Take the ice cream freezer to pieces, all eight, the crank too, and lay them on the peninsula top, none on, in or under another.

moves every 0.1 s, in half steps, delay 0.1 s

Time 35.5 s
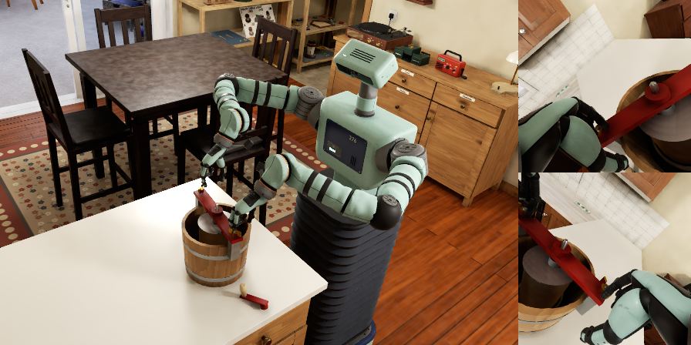C535 R480721552510599490418503443031t513507605i514566605m505536562e488682645 L504721501490599511580501560029t513492605i515438605m505464562e596692485

R475500496i498503500 L502502478i500490501
R479500488i498505500 L510502477i498488500
R486500479i499504500 L518500476i497489500
R497496475 L526498482i497493499
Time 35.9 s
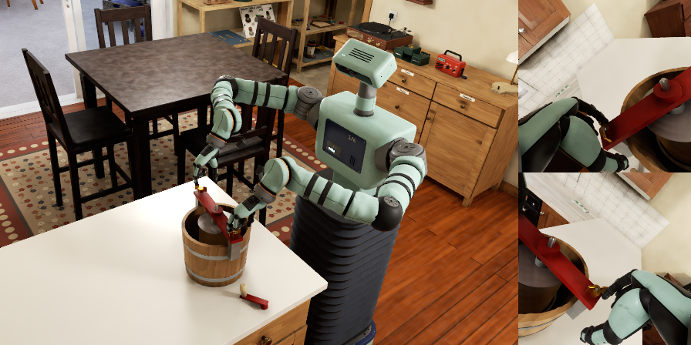C535 R475722550511599490417503444033t513508605i512569605m505536562e488682644 L504722498491599511580501560034t513492605i515429606m505464562e597693484

R506494476 L531496493
R510494480 L529494502i498500499
R516496482 L524494511i498503500
R521496489 L518494519i498505500
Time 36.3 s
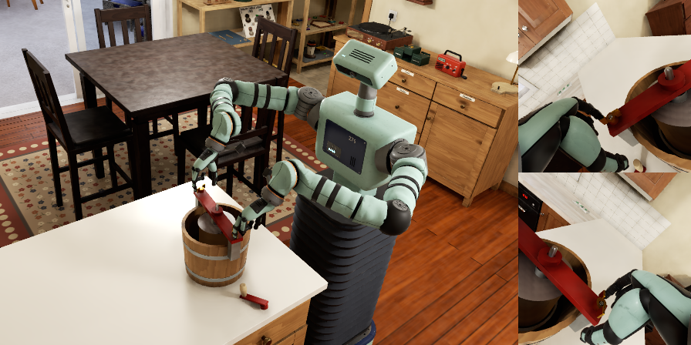C535 R476722544511599490417503444033t513508605i512571605m505536562e488683638 L510722497490599511580501560038t513492605i513421605m505464562e603692481

R522496494 L513494523i498507501
R514498498 L508494516i499509501
R506498502 L504496508i500510501
Li501509500
